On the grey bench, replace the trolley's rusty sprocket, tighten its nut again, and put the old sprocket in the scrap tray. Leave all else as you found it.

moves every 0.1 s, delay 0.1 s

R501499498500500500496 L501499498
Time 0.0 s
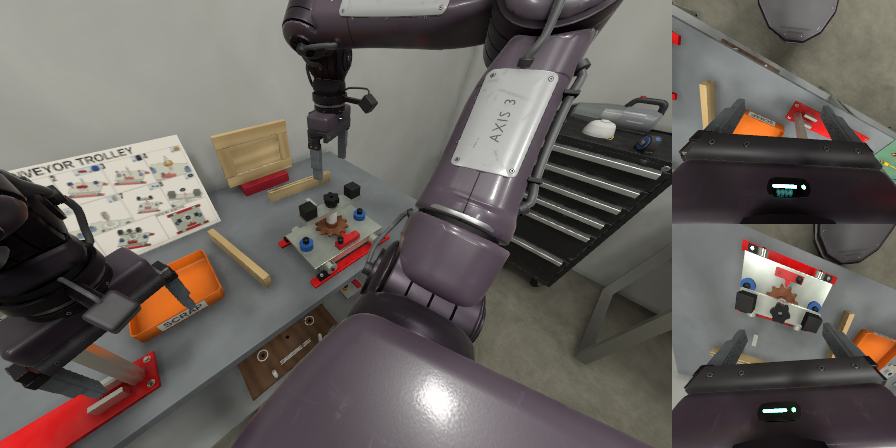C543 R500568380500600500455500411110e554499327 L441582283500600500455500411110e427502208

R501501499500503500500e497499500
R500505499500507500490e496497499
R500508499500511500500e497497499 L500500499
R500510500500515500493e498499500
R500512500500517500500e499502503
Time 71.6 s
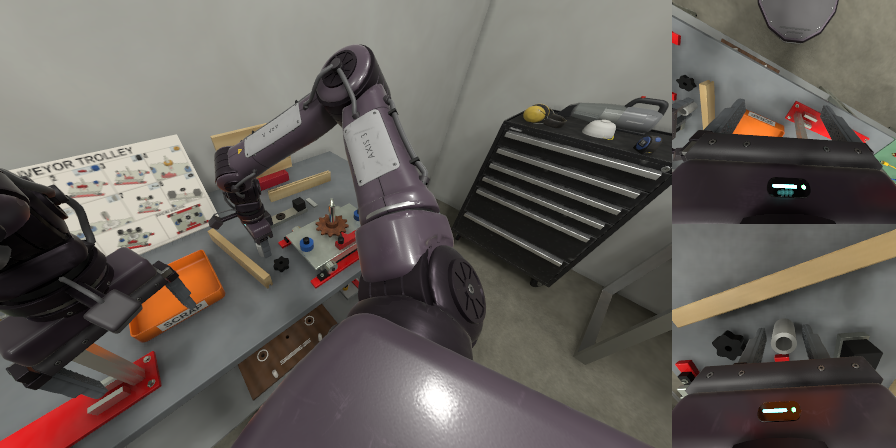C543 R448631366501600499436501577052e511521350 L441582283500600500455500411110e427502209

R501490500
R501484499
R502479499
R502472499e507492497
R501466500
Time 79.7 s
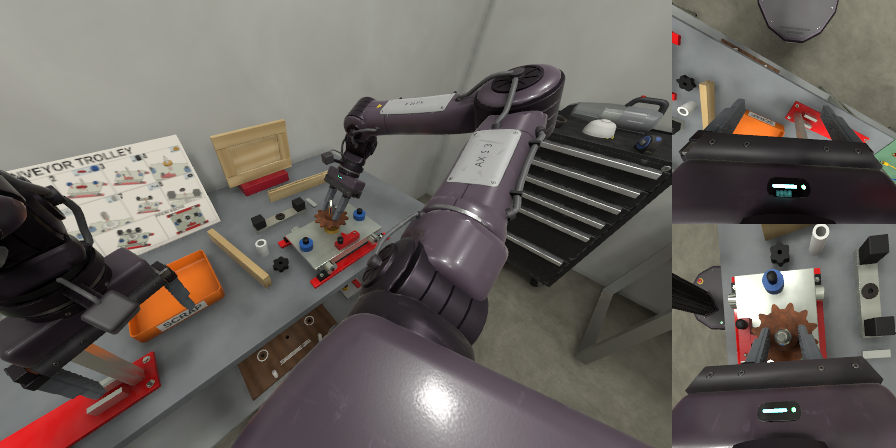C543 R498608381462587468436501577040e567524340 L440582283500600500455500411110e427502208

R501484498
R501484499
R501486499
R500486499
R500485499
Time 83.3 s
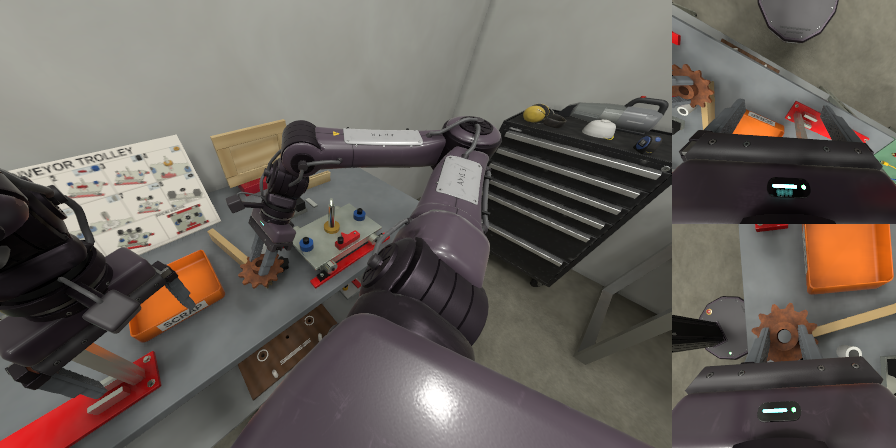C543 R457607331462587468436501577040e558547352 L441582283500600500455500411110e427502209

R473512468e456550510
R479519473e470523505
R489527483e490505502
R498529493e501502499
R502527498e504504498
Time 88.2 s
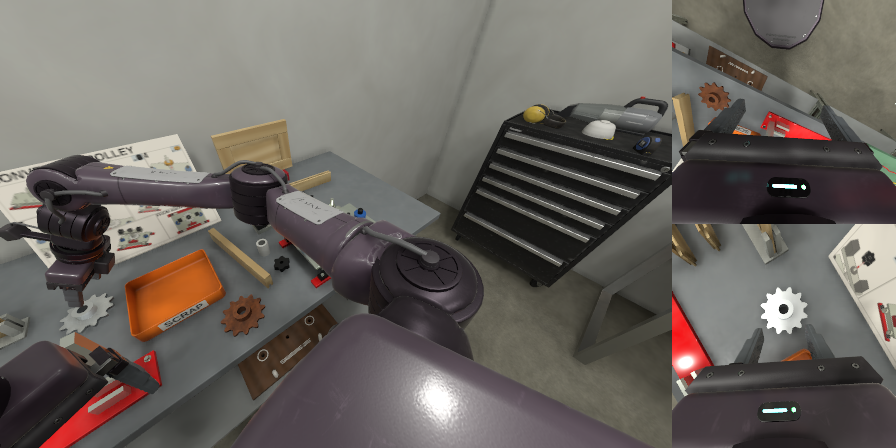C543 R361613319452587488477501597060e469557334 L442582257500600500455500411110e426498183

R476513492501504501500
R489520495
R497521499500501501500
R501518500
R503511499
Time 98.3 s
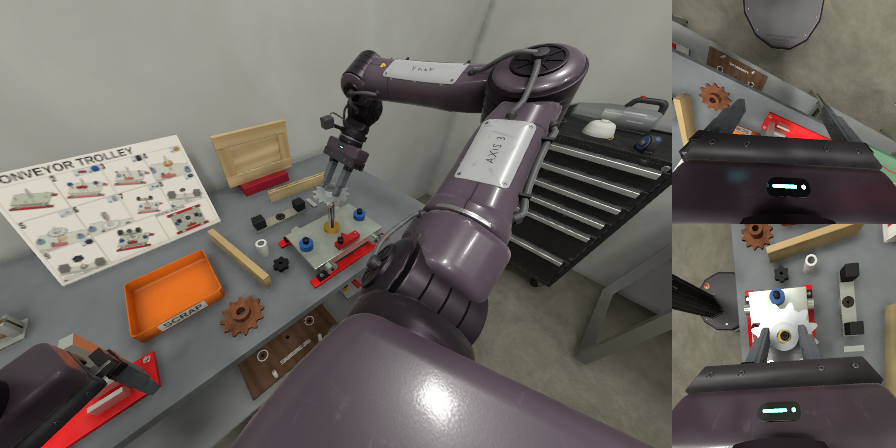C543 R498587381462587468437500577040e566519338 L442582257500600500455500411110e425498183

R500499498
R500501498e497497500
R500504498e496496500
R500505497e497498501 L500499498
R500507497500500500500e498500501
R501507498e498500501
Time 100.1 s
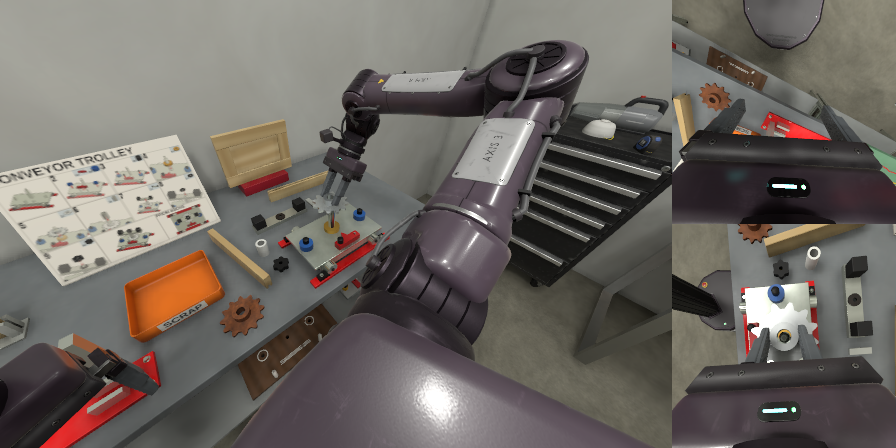C543 R498595381462587468436500577040e566519337 L442582257500600500455500411110e425498183

R502499499
hold
hold
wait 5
R501499498
R501500498
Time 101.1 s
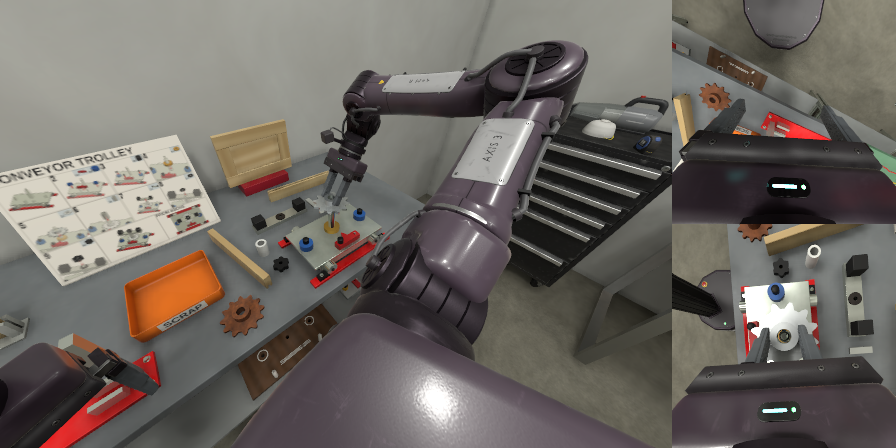C543 R498595381462587468436500577040e566519337 L442582257500600500455500411110e425498183

R501501498
R501501499
R501501499
R500502499
R500502498
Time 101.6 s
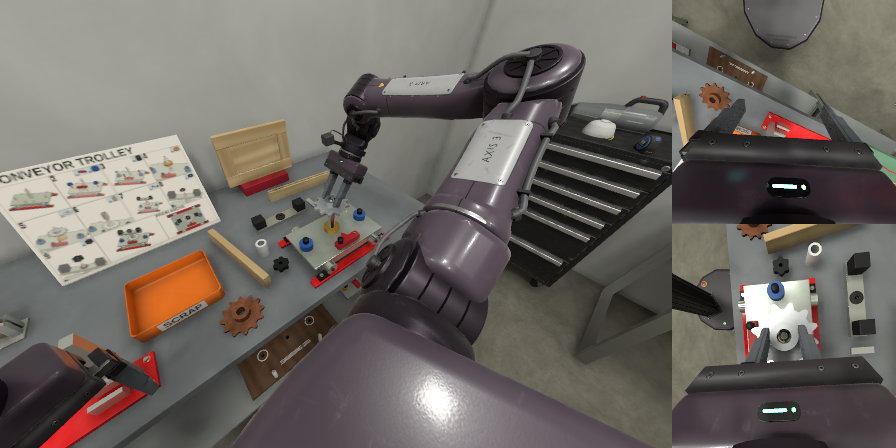C543 R498597381462587468436500577040e566520338 L442582257500600500455500411110e425498183

R501501498
R501501498
R501502498
hold
hold
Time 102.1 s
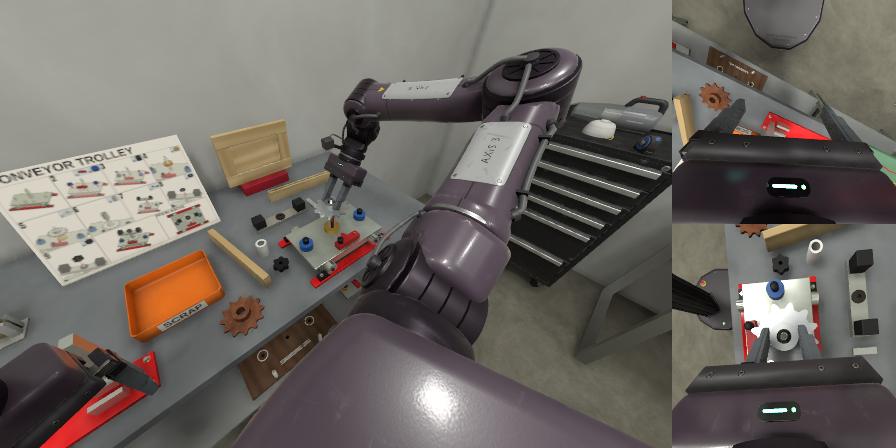C543 R498599381462587468436500577040e567521338 L442582257500600500455500411110e425498183

hold
R501499498
R501501498
R500504498
R500506498
R500506499
R500506499
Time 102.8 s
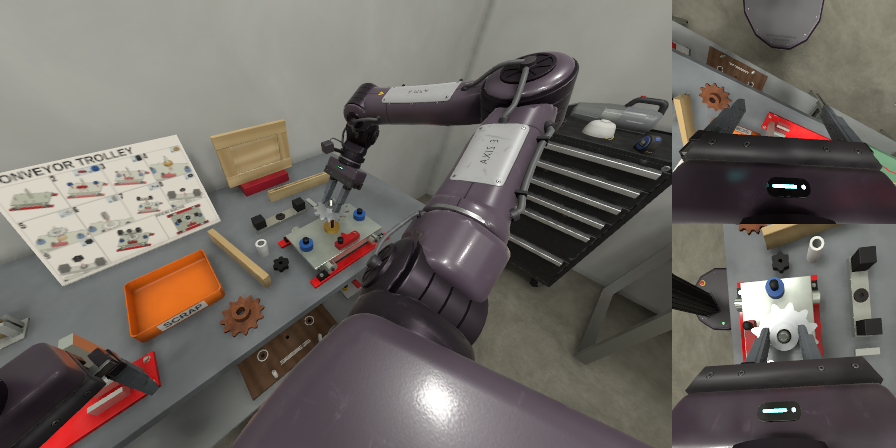C543 R498602381462587468436501577040e567522339 L442582257500600500455500411110e425498183

R501506498
R501506498
R501507499
R501507499
R501506499
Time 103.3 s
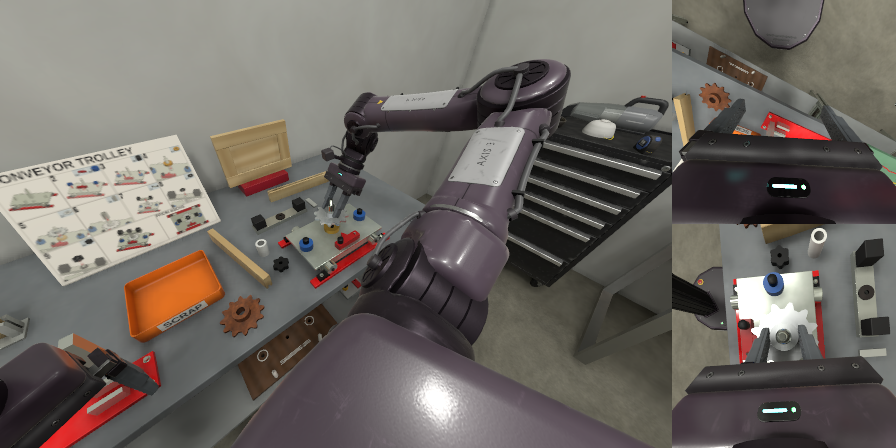C543 R498606381462587468436500577040e567524340 L442582257500600500455500411110e425498183

R501505499
R502506498
R502506498
R501507498
R501506498
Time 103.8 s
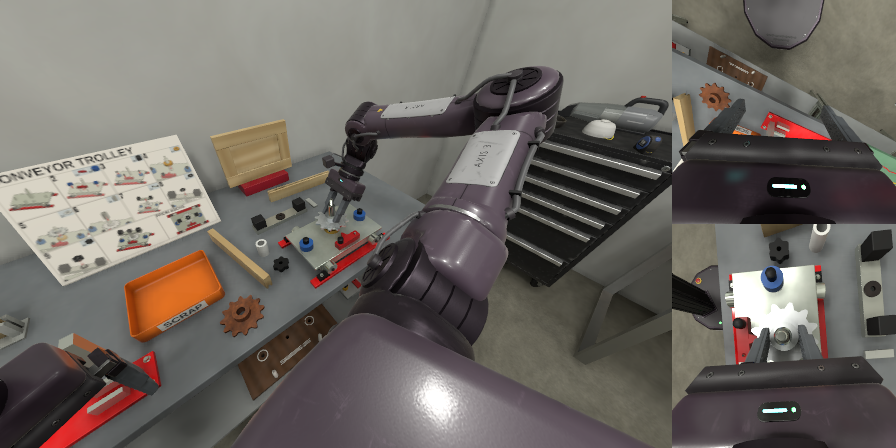C543 R498611381462587468436500577040e567526341 L442582257500600500455500411110e425498183

R501504498
R501502498
hold
hold
hold
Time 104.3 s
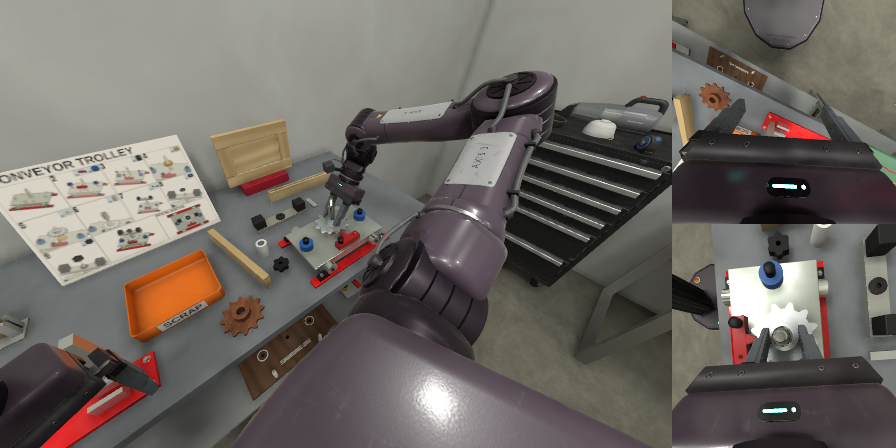C543 R498614381462587468436500577040e567527341 L442582257500600500455500411110e425498183

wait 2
R501498499
R501499499
R501501499
R501502498
R501502498
R501501498
R501502498
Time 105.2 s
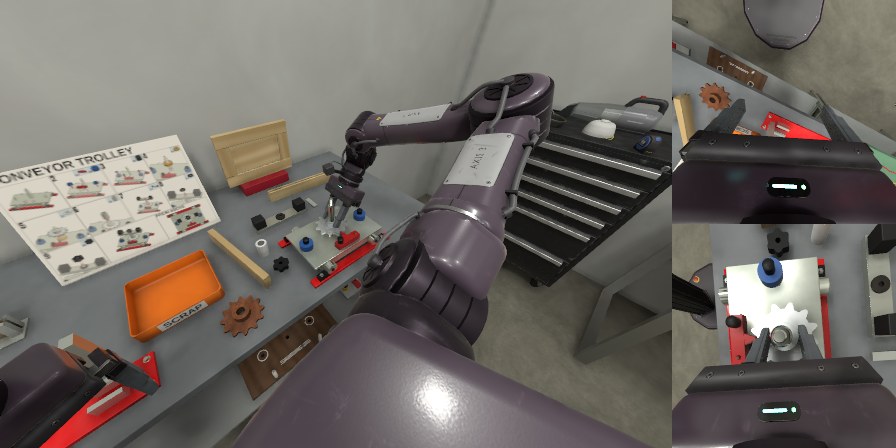C543 R498616381462587468436500577040e567527342 L442582257500600500455500411110e425498183

R501502498
R501501498
R501502498
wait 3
R501500498
R501499498500500500515
hold
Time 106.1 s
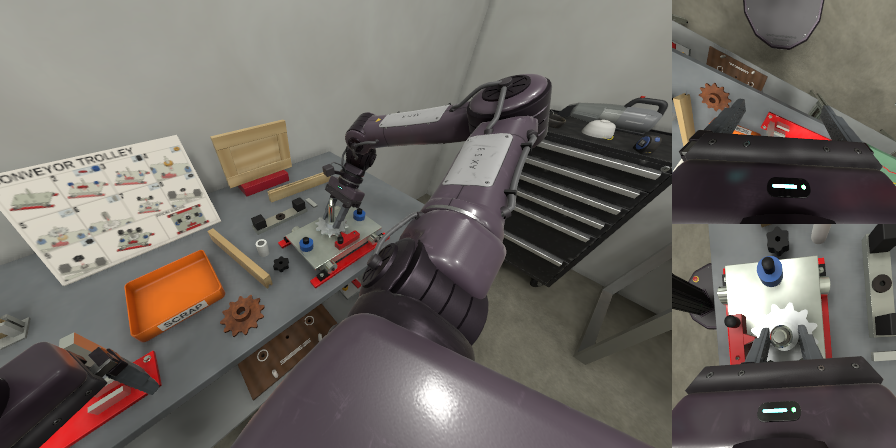C543 R498617382462587468436500577040e567528342 L442582257500600500455500411110e425498183

hold
hold
hold
hold
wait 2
R501495498
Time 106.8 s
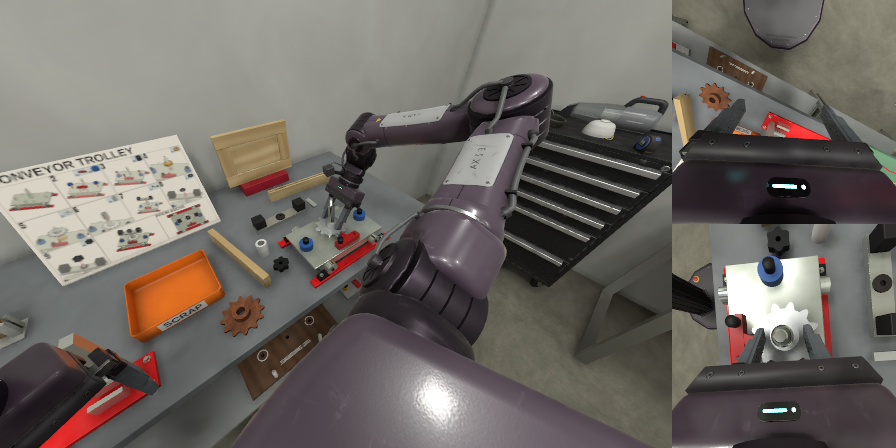C543 R498617381462587468436500577055e567528342 L442582257500600500455500411110e425498183

R501490498
R500484498
R500478499
R500471500
R500465500e497489496
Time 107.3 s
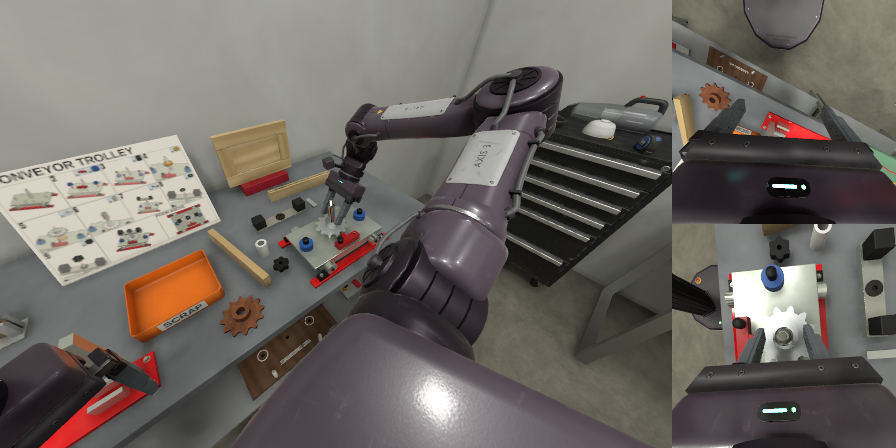C543 R498610381462587468436500577055e567525340 L442582257500600500455500411110e425498183

R501460499e496486494
R500457497e494481492
R493459495502499498500e490481494
R484466493504500495500e487483497
R472484490505500493500
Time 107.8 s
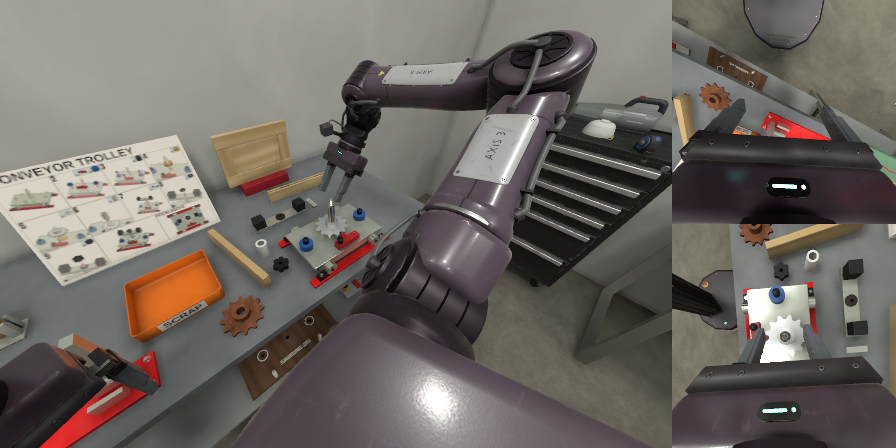C543 R497589381463588469436500577055e565516336 L442582257500600500455500411110e425498183

R462501488507500491500
R457507487508500489500
R457506487509500489500
R458505488509500490500
R459505488509500491500
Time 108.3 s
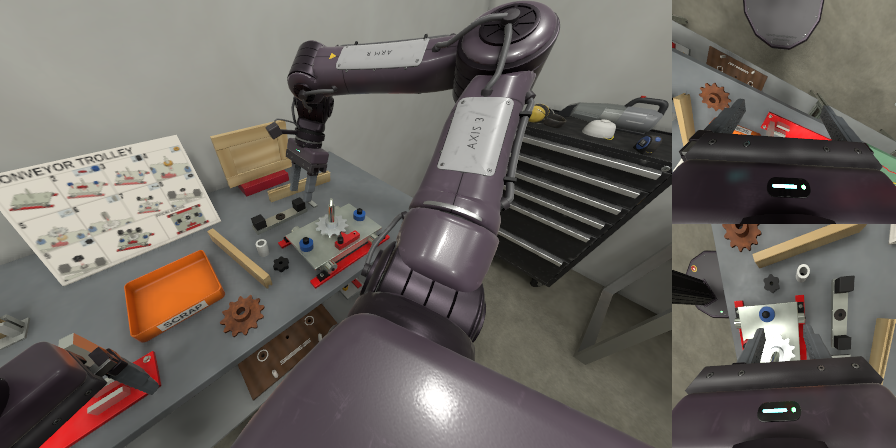C543 R477587375480596482436501577055e552510340 L442582257500600500455500411110e425498183

R461511487508500491500
R463518488507500492500e453497506
R467526490506500494500e458508510
R471533492504500496500e463515513
R477538495503500498500e468519514
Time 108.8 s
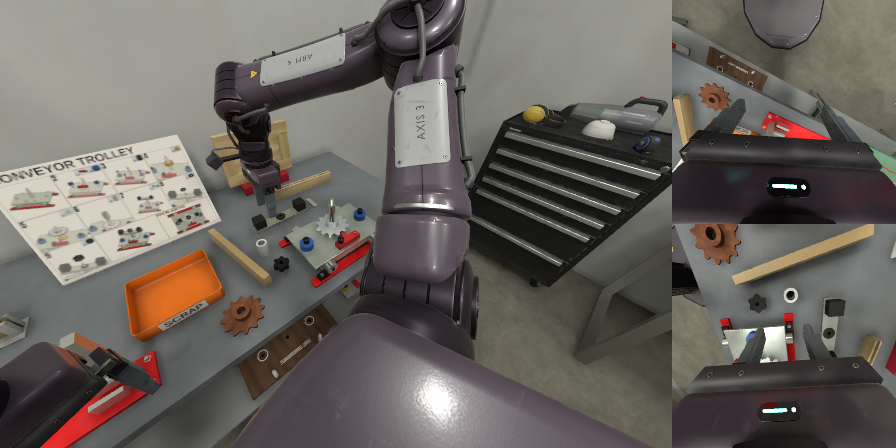C543 R455596369497600496436501577055e527507343 L442582257500600500455500411110e426498183

R483540496503500498500e472518511
R492540497
R499538499
R502534499
R501528498
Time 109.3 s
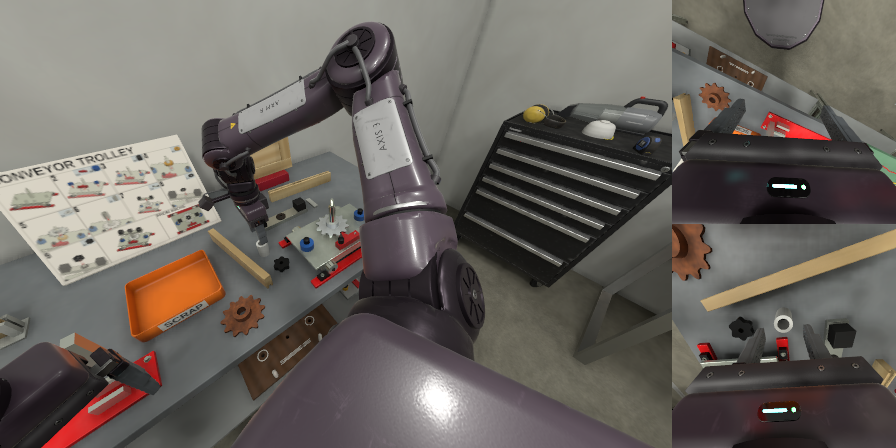C543 R448619367501600500436501577055e514516349 L442582257500600500455500411110e426498183

R501522498
R501516499
R501510499
R502504498
hold
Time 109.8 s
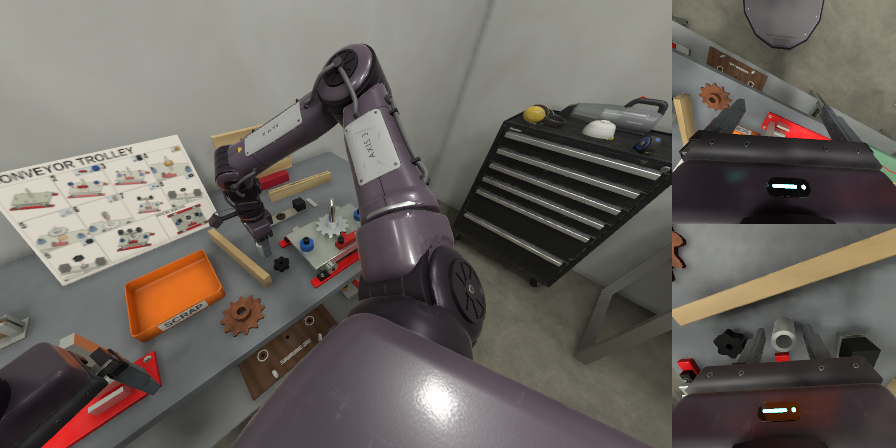C543 R448631367501600500436501577055e511521351 L442582257500600500455500411110e426498183

R501499499
hold
R500499499
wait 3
R500499498
R499499498500500500460
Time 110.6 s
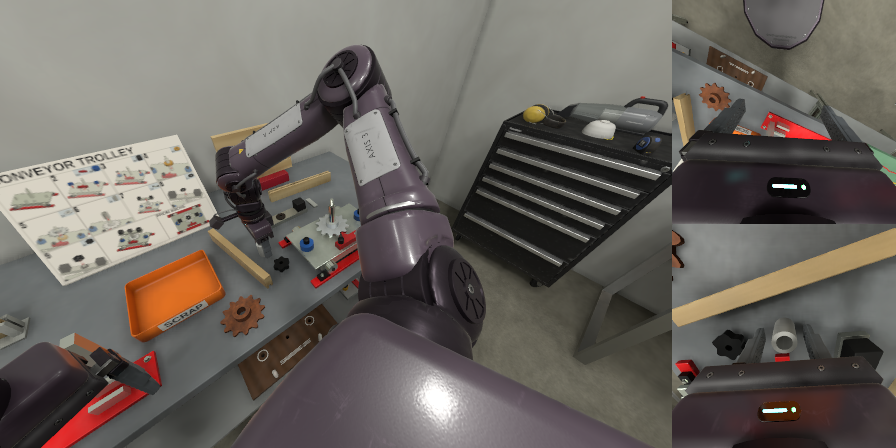C543 R448631367501600500436501577055e511521351 L442582257500600500455500411110e426498183

R499499499500500500460
R499499499500500500460
R500499498500500500460
R501499499501500500462
R501499499
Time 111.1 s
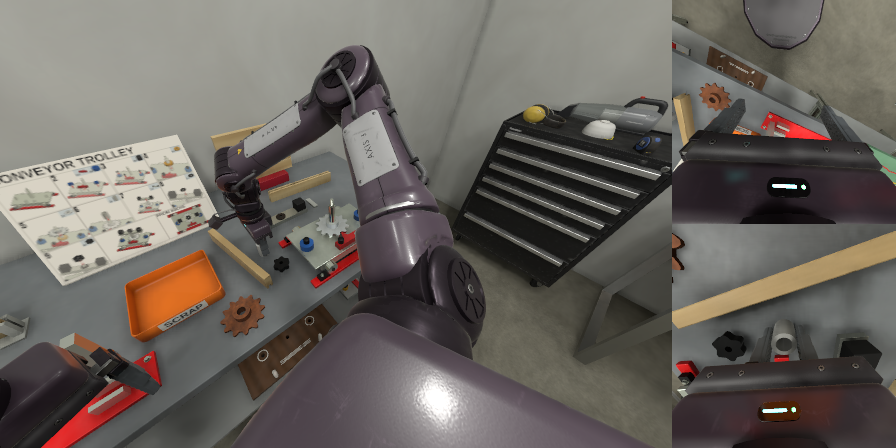C543 R447631366501600499436501577032e510521351 L442582257500600500455500411110e426498183

R501499499500500500500
hold
hold
hold
hold
R500495498
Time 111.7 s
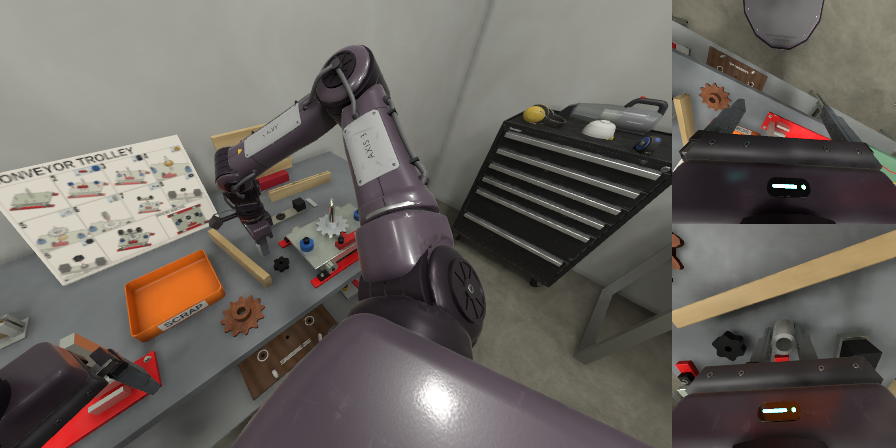C543 R447631367501600500436501577031e510521351 L442582257500600500455500411110e426498183

R500491498
R501485498
R501480498
R501473499
R500467500e506490495
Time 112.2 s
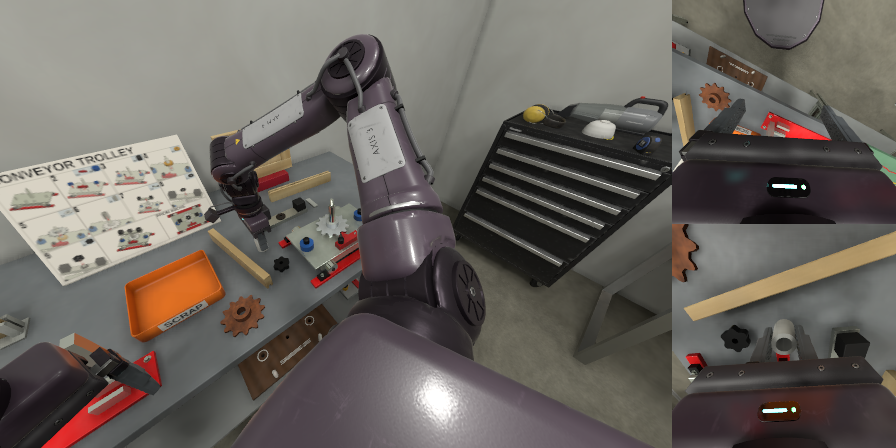C543 R447624366501600500436500577031e512518350 L442582257500600500455500411110e426498183

R500460499e507489494
R502457499e508491495
R510457502e513491496
R519459504e517488494
R524461505e519484490
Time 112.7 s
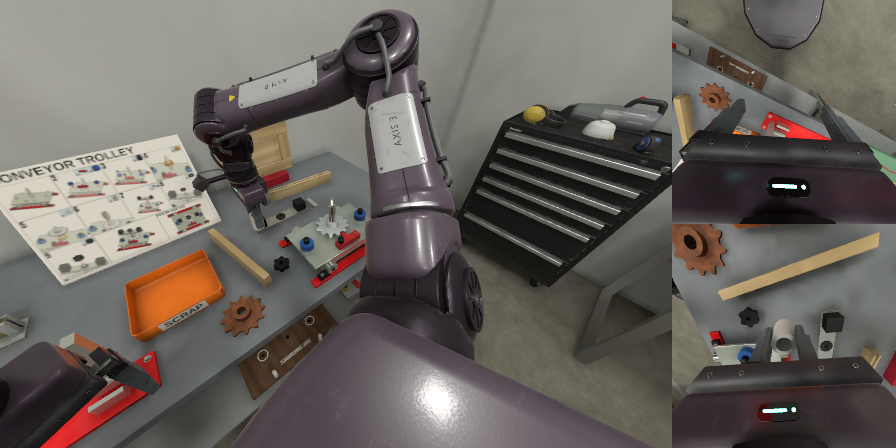C543 R450602368500600500436500577031e520512347 L442582257500600500455500411110e426498183

R527463506
R530467507e521487488
R535473508e522485484
R540484510e524488485
R543494512e526495490
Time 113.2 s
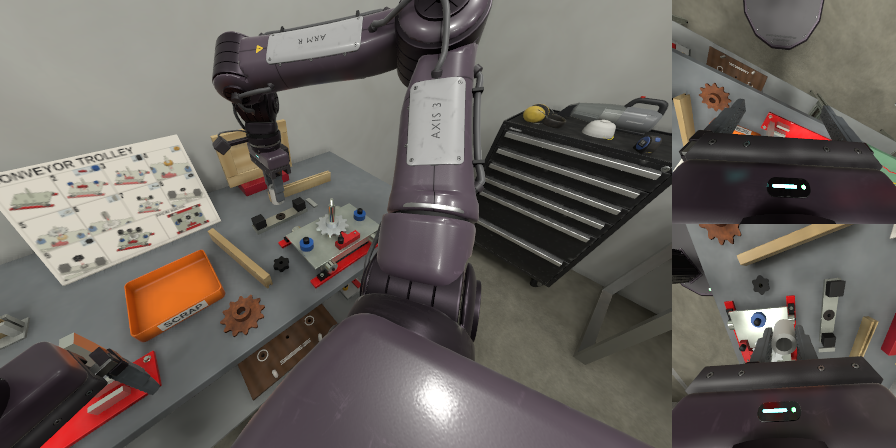C543 R467584373500600500436500577031e534504341 L442582257500600500455500411110e426498183

R545499512e525495489
R545499511e525496487
R543498510
R539499509
R532502507
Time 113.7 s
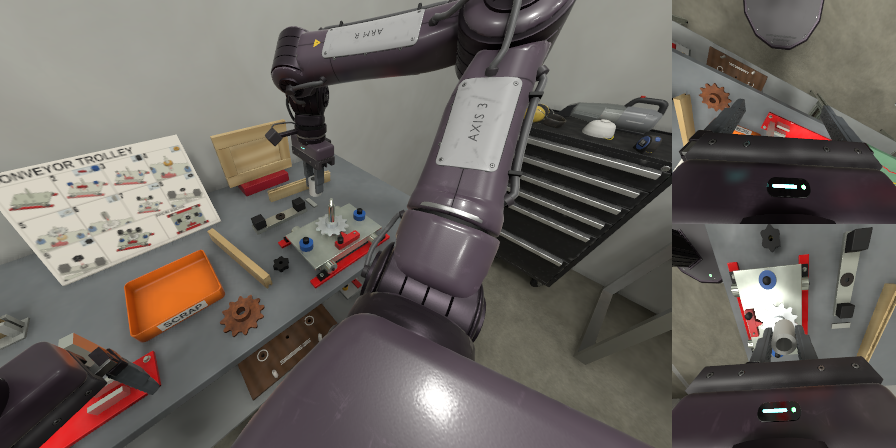C543 R491584380500600500436500577031e549503334 L442582257500600500455500411110e425498183

R524506505e508499494
R513509503e500496495
R504510500e498498500
R501507498
R501503498
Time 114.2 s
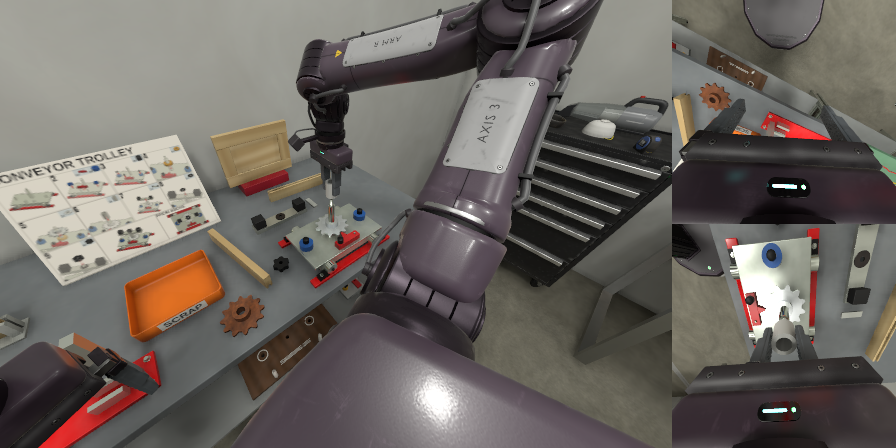C543 R499588382501600500436501577031e554503331 L442582257500600500455500411110e425498183

hold
hold
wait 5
R500500498
R500502498
R500505499
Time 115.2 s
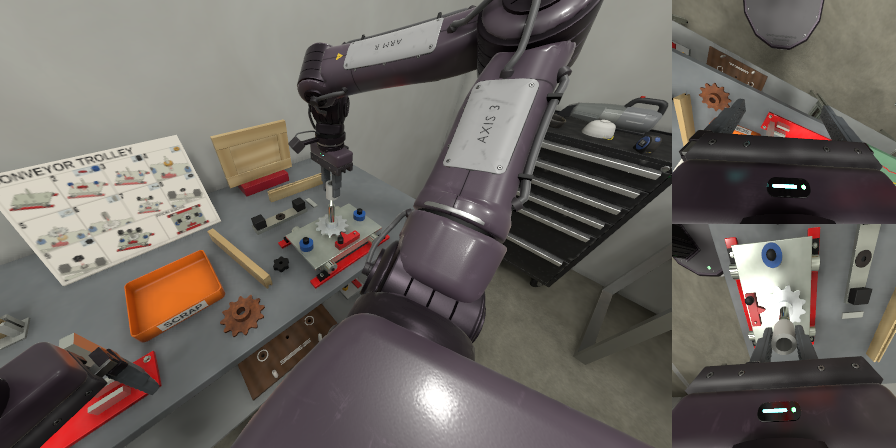C543 R499589382501600500436501577031e554503332 L442582257500600500455500411110e425498183

R500507499
R500507498
R500506498
R501505498
R501503498
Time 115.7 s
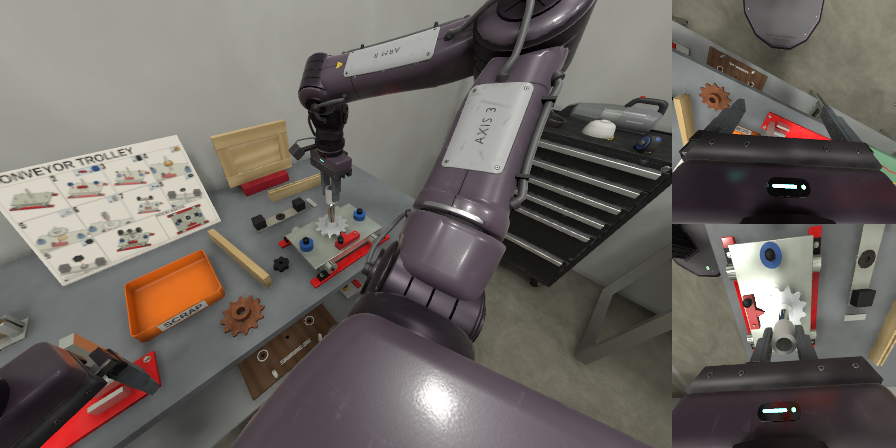C543 R499593382501600500436501577031e555505333 L442582257500600500455500411110e425498183

hold
hold
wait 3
R501500499
R501501499
R500502499
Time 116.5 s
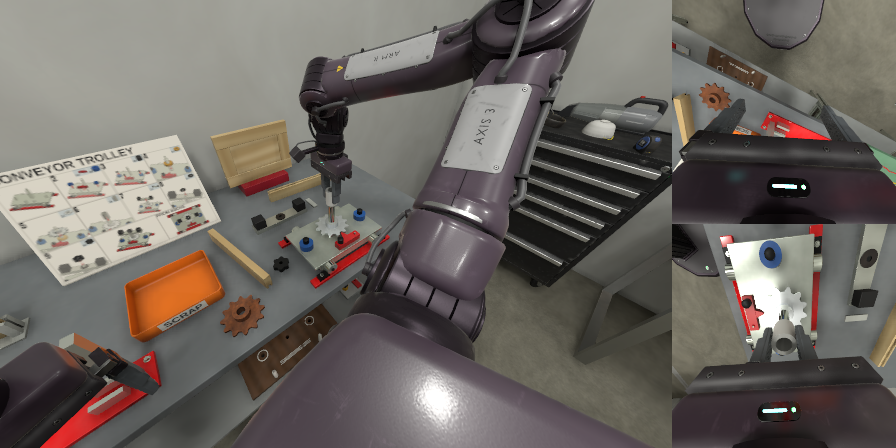C543 R499594382501600500436501577031e555505334 L442582257500600500455500411110e425498183

R500503498
R501503498
R501503499
R501502499
R500503499
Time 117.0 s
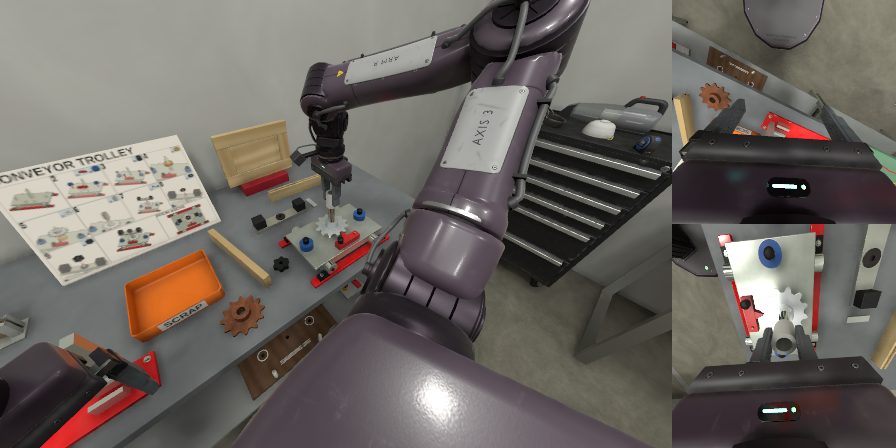C543 R499597382501600500436501577031e555506335 L442582257500600500455500411110e425498183

R501504499
R501504499
hold
hold
hold
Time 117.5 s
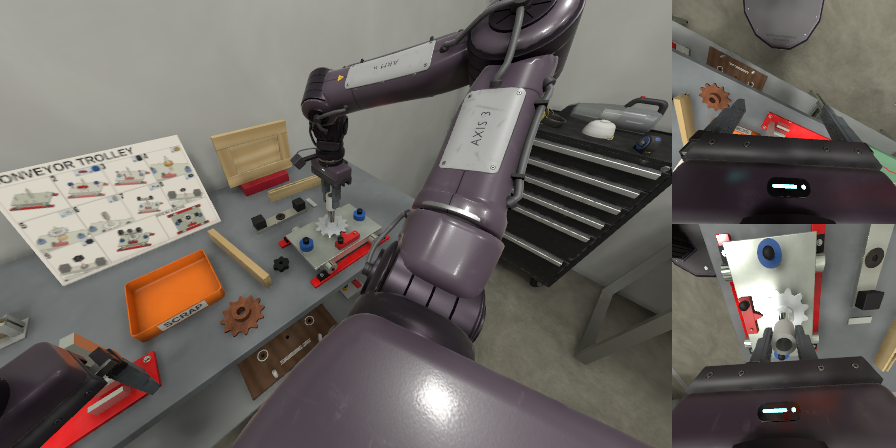C543 R499599382501600500436501577031e555507335 L442582257500600500455500411110e425498183

R501500498
R501502498
R500505498
R501506499
R501506499
R501506498
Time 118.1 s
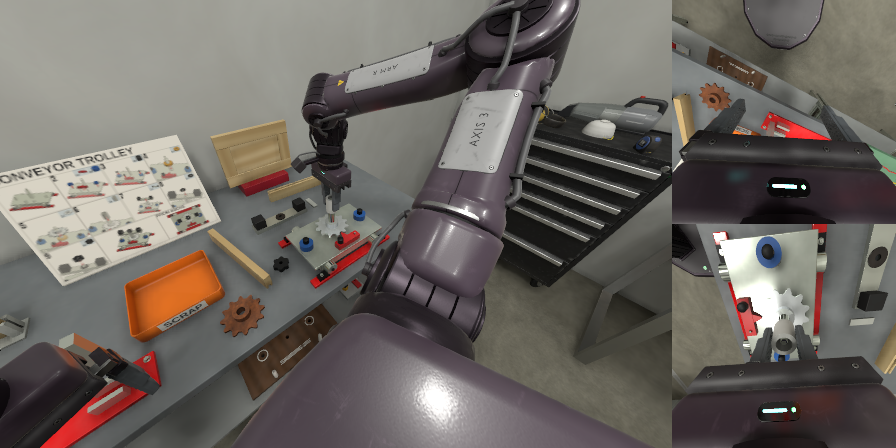C543 R499601382501600500436501577031e555508336 L442582257500600500455500411110e425498183

R501507498
R501507499
R501507499
R501506498
R501506498
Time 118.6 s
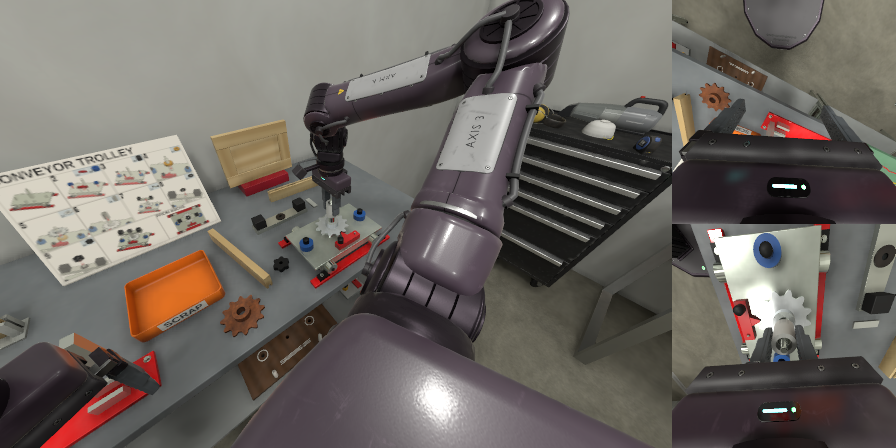C543 R499606382501600500436501577031e555510338 L442582257500600500455500411110e425498183

R501506499
R501507499
R501507498
R501506498
R501505499
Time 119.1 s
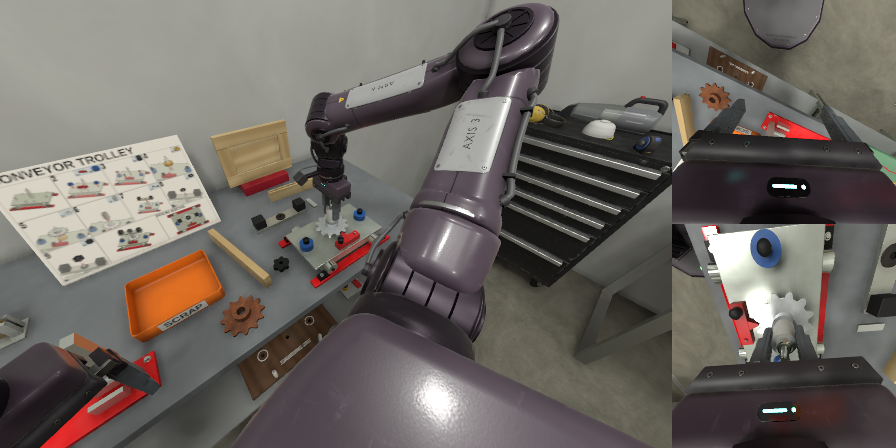C543 R499609382501600500436501577031e555511339 L442582257500600500455500411110e425498183

R501503499
R501502498
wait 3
R501501499
R501499499500500500527
hold
